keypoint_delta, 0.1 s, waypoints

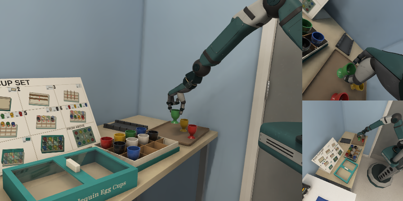R 128 221 1086, 6 99 8, -77 -1 64, 22, tips 15 20 124, 14 71 125, 7 44 65. Base. Camera 354, 1 16 99, 100 -6 0

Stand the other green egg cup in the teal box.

R461500409489500515507500489t501514497i502488498m500501498 B500500500
